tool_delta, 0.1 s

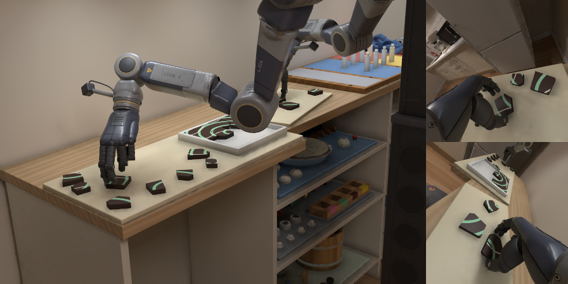R 189 503 1821, -1 100 -1, -73 -2 -68, 64, tips 15 8 124, 23 86 126, 6 87 126, -10 40 66, -22 39 59. L -235 487 1184, 0 100 -2, 19 2 98, 55, tips 15 -11 125, 24 -82 126, 6 -82 125, -10 -40 66, -21 -39 59. Base. Camera 532, -1 34 94, 100 4 0

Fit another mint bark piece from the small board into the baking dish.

R500500501500500500501t500500500i500500500m500500500r500500500l500500500 L500500500500500500499t500500500i500500500m500500500r500500500l500500500 B500500500
